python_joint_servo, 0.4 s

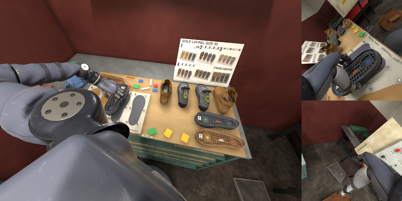R joints 74 91 -49 127 73 -91 57, 423 -421 364, 0 0 -100, 91 -42 0, 96, tips 15 -12 123, 21 106 124, 4 106 125, -13 107 122, -28 104 102. L joints 83 122 -111 112 127 -51 -94, 239 489 115, 10 4 -99, -53 85 -2, 72, tips 15 -4 125, 21 -90 126, 4 -92 126, -13 -90 122, -27 -85 110. Torso joints 798. Base. Head 45 53. Camera 103 52 641, 42 42 -80, 70 -71 0
right.servo_j([1.295, 1.590, -0.856, 2.210, 1.277, -1.587, 1.001])
right.gripper.move(0.096)
right.move_thumb(0.015, -0.012, 0.123)
right.move_index(0.021, 0.106, 0.124)
right.move_middle(0.004, 0.106, 0.125)
right.move_ring(-0.013, 0.107, 0.122)
right.move_little(-0.028, 0.104, 0.102)
left.servo_j([1.445, 2.135, -1.946, 1.958, 2.208, -0.883, -1.645])
left.gripper.move(0.072)
left.move_thumb(0.015, -0.004, 0.125)
left.move_index(0.021, -0.090, 0.126)
left.move_middle(0.004, -0.092, 0.126)
left.move_ring(-0.013, -0.090, 0.122)
left.move_little(-0.027, -0.085, 0.110)
torso.move(0.798)
base.move(0.000, 0.000, 0.000)
head.move(0.780, 0.932)

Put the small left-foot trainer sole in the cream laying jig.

left.servo_j([1.467, 2.099, -2.038, 1.926, 2.215, -0.823, -1.693])
left.gripper.move(0.057)
left.move_thumb(0.017, -0.040, 0.120)
left.move_index(0.021, -0.069, 0.124)
left.move_middle(0.004, -0.080, 0.124)
left.move_ring(-0.012, -0.085, 0.122)
left.move_little(-0.028, -0.088, 0.109)
